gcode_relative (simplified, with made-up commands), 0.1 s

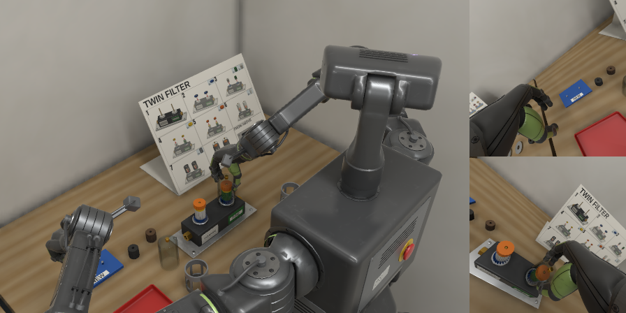R 460 -133 952, 0 0 -100, 100 -1 0, 42, tips 16 18 124, 24 75 125, 6 75 125, -10 41 59, -21 40 53. L 443 316 1024, 0 0 -100, -100 1 0, 35, tips 15 -22 124, 24 -72 125, 7 -72 126, -10 -40 66, -21 -39 60. Base. Camera -261 610 1862, 53 -57 -62, -73 -68 1

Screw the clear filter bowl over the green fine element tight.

T1 G91 G1 X0.4 Y0.3 Z-0.2 A0.0 B0.1 C-10.8 S27.1
T1 M100 (middle) 0.2 1.4 -0.1
T2 G91 G1 X0.0 Y0.0 Z0.0 A0.0 B0.0 C0.0 S35.7
